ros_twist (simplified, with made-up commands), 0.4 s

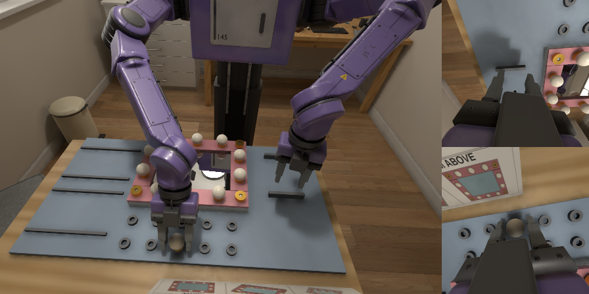R 699 -96 863, 41 3 -91, 6 -100 0, 47. L 548 156 949, 0 0 -100, -20 -98 0, 45. Base. Camera 920 18 1398, -71 -6 -70, -11 99 3

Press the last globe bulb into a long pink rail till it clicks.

right_twist: {linear: {x: 0.000, y: 0.000, z: 0.000}, angular: {x: 0.00, y: 0.00, z: 0.00}}
right_gripper: {position: 0.026}
left_twist: {linear: {x: 0.000, y: 0.000, z: 0.000}, angular: {x: 0.00, y: 0.00, z: 0.00}}
left_gripper: {position: 0.045}
cmd_vel: {linear: {x: 0.000, y: 0.000}, angular: {z: 0.000}}
